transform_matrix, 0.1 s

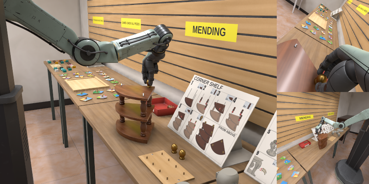R 380 -608 251, 0 0 -100, 100 4 0, 19, tips 19 36 148, 31 74 150, 8 75 149, -14 50 68. Base. Camera -855 -305 576, 94 -19 -29, -20 -98 0
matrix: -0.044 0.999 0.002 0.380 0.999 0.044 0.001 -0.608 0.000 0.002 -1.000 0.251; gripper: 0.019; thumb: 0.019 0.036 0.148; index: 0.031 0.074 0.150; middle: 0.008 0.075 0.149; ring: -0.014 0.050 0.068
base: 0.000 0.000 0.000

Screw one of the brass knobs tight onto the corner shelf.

matrix: 0.113 0.994 0.002 0.380 0.994 -0.113 0.001 -0.607 0.001 0.002 -1.000 0.250; gripper: 0.004; thumb: 0.021 0.053 0.143; index: 0.030 0.065 0.146; middle: 0.008 0.068 0.146; ring: -0.014 0.052 0.067
